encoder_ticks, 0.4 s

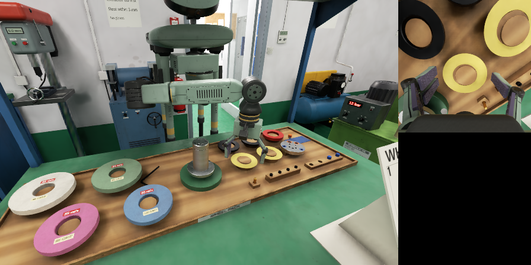R joints 58 101 -79 124 -75 93 110, 612 39 41, 0 0 -100, 68 73 0, 108. Torso joints 617. Base. Camera 1070 -282 418, -85 28 -45, 32 95 -1
2707,3194,1149,3458,1195,3105,3305,108,617,0,0,2048

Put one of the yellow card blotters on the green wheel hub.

2705,3189,1139,3460,1186,3099,3307,83,617,0,0,2048
